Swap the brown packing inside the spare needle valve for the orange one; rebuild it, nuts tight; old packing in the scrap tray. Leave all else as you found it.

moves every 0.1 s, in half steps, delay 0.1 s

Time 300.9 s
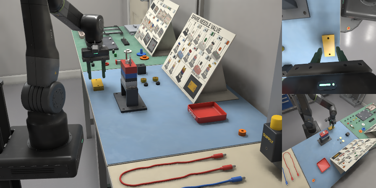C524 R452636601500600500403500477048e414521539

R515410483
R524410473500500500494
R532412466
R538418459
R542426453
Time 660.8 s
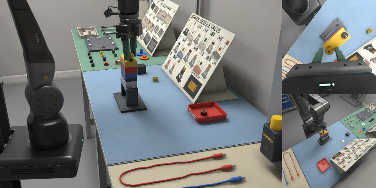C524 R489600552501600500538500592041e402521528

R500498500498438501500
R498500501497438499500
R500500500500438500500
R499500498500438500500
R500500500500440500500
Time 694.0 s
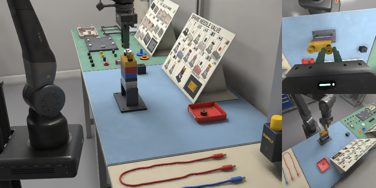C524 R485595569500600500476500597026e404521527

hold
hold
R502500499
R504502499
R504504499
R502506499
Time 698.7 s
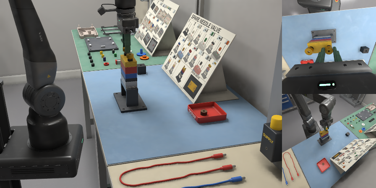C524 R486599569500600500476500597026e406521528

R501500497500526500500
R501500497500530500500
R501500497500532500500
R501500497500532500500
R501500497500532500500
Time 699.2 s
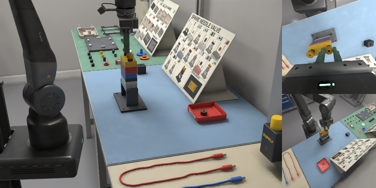C524 R486599569500600500498500600026e406521528

R501500497500532500500
R501500497500532500500
R501500497500532500500
R502500499500532500500
R502500499500532500500
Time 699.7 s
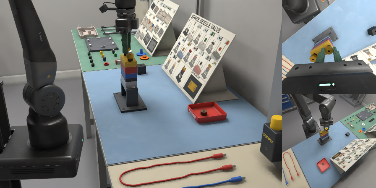C524 R486599569500600500527500596026e406521528

R502500499500532500500
R501500497500532500500
R501500497499532498500
R501500497499532498500
R501500497500530500500
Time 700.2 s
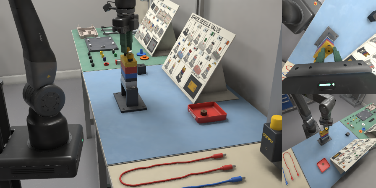C524 R486599569500600500554500584026e405521528

R501500497500530500500
R501500497500528500500
R501500497500516500500
hold
hold
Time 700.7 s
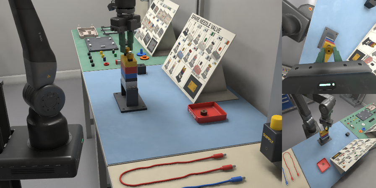C524 R486599569500600500572500569026e405521528

R501500497500508500500
R501500497500532500500
R501500497500552500500
R499500498500560500500
R499500498500562500500
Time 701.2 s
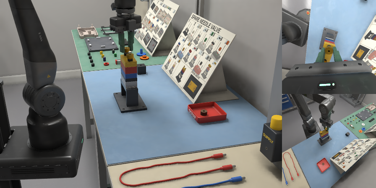C524 R486599569500600500585500553026e405521528

R499500498500562500500
R501500497500562500500
R501500497500562500500
R501500497499562498500
R501500497499554498500
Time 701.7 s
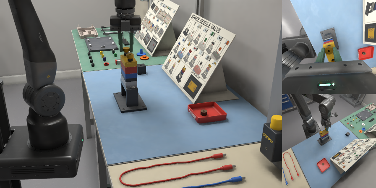C524 R485599569500600500600500497026e405521528

R501500497500532500500
hold
hold
R501500497500500500515
hold
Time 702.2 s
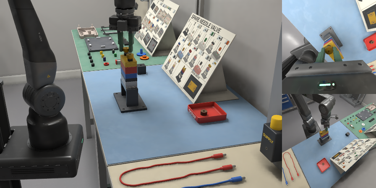C524 R485599569500600500596500471026e405521528

hold
R500500500
hold
hold
hold
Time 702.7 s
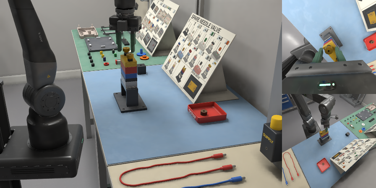C524 R485599569500600500596500471041e405521528

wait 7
R500500500500492500500
R500500500500470500500
R500500500500448500500
R500498500500438500500
R500498500500438500500
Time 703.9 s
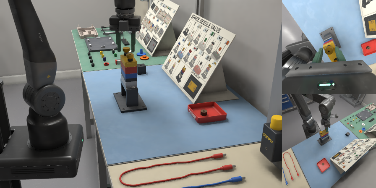C524 R485599569500600500600500492041e405521528

R500500500500440500500
R500500500500438500500
R500500500500438500500
R498500501500438500500
R498500501500438500500
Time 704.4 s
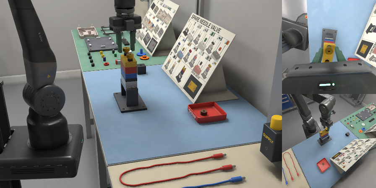C524 R485599569500600500587500548041e405521528

R500500500500440500500
R502500499500440500500
R502500499500438500500
R500500500500438500500
R500500500500438500500
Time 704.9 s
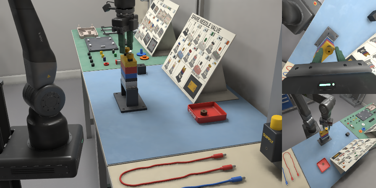C524 R485599569500600500547500589041e405521528

R500498500498438501500
R500498500498440501500
R500500500500440500500
R499500498501438502500
R499500498501438502500
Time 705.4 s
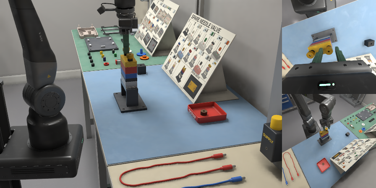C524 R485599569500600500491500600041e405521528

R500500500500438500500
R500500500500438500500
R499500498500438500500
R499500498500440500500
R499500498500440500500
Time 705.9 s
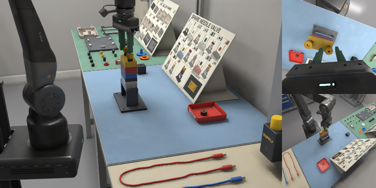C524 R485599569500600500437500578041e405521528

R502500499500438500500
R502500499500438500500
R500498500500446500500
R500498500500470500500
R500500500
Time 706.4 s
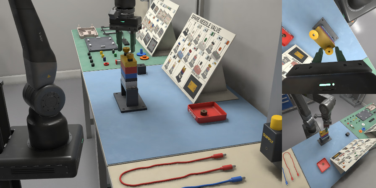C524 R485599569500600500405500532041e405521528

hold
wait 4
R500500500500500500497
hold
hold
hold
